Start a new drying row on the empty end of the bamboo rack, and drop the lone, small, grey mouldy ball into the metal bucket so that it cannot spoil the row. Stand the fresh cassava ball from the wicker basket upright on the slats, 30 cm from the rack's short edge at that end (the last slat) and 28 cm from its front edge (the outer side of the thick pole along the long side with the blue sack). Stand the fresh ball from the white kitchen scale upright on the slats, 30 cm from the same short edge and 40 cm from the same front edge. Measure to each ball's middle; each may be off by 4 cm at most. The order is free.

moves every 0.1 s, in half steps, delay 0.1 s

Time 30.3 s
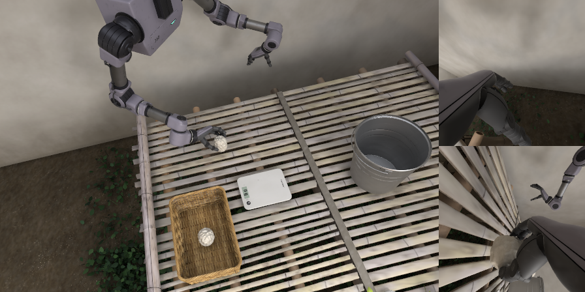C553 R463803478573563473535499594061t515511624i524587625m505587625r486582622l465582609e361739507 L527801615509600502583493444096t515512623i526395624m505394625r484394622l460398603e475728630

R471550527501494502500
R481544517500496500500
R491538510t501515499i500492500
R494528506499498503500
R497514503
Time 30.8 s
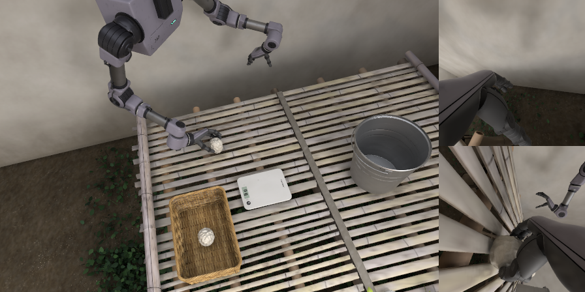C553 R458816484573563476532500595061t515511624i524587625m505587625r486582622l465582609e360739508 L527801615509600502583493444096t515512623i526395624m505394625r484394622l460398603e475728630

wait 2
R500502500t501511499i500494500m500496500
Rt500504500i500498500m500499500
Rt500499500i500501500m500501500
Rr500501500l500501500
Rt500499500i500501500m500501500r500502500l500502500
Ri500501500m500501500
Rt500498500i500503500m500503500r500504500l499503500
Rt500491500i501506500m500506500r499509500l499504500
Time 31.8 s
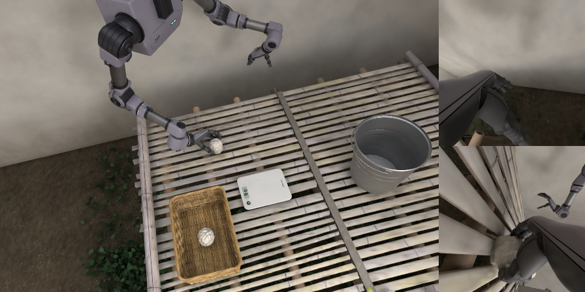C553 R457817484573564476531500595066t515508625i524590625m505589625r486584622l464584609e360739508 L527801615509600502583493444096t515512623i526395624m505394625r484394622l460398603e475728630

Rt500488500i501509500m500509500r499512500l498508499
Rt500487500i501508501m500510500r499513500l498509498
Rl498508497
Ri500502500m500503500l499506497
Ri500499500
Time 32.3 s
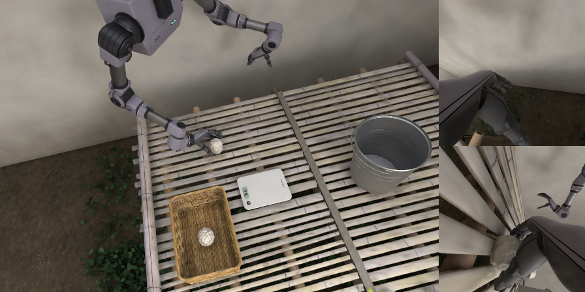C553 R457817484573564476531500595092t515493625i525601626m505601625r485599622l462594607e360739508 L527801615509600502583493444096t515512623i526395624m505394625r484394622l460398603e475728630

Ri500501499
Ri500505498
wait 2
R487476507504500501500t500497499m500503500r500504499l499505497
R476448510507502502500
R465424508510506503500m500502500
